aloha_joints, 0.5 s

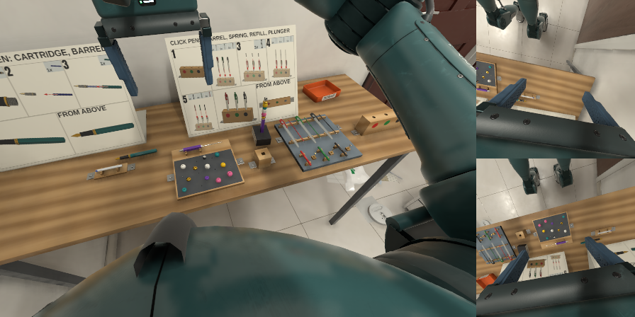R joints 103 11 -71 86 -78 112 -100, 417 1 315, 0 0 -100, 0 100 0, 110. L joints 8 113 13 121 121 -95 33, 311 365 287, 0 0 -100, 0 100 0, 110. Torso joints 355. Base. Head -16 51. Camera 103 -20 478, 61 -18 -77, -28 -96 0
[0.140, 1.973, 0.224, 2.104, 2.105, -1.665, 0.577, 1.00, 1.798, 0.185, -1.231, 1.499, -1.358, 1.960, -1.747, 1.00, 0.355, 0.000, 0.000, 0.000, -0.281, 0.884]

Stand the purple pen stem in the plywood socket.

[0.139, 1.972, 0.223, 2.103, 2.102, -1.665, 0.575, 1.00, 1.817, 0.198, -1.274, 1.498, -1.348, 1.928, -1.665, 0.64, 0.355, 0.006, 0.008, 0.009, -0.281, 0.884]
